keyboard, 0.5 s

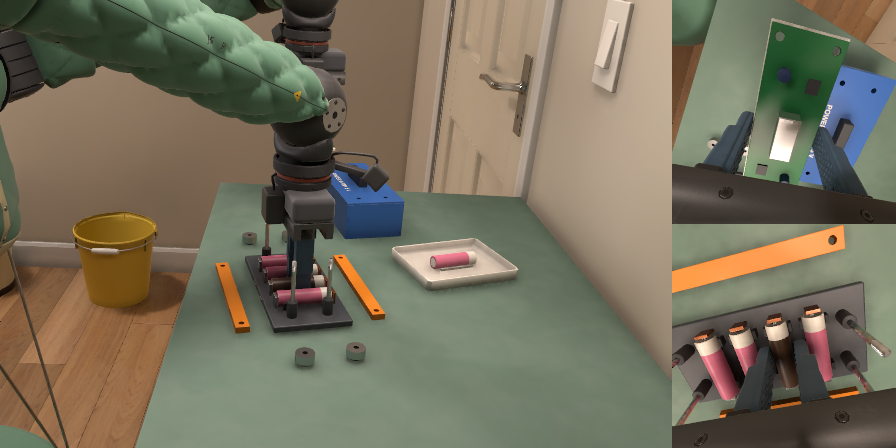R -19 388 777, 0 100 0, 28 0 -96, 21. L -32 283 1076, 0 100 0, 96 0 29, 57. Camera 416, 3 38 93, 100 -7 0

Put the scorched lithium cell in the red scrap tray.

R> f1 x21 L> x3
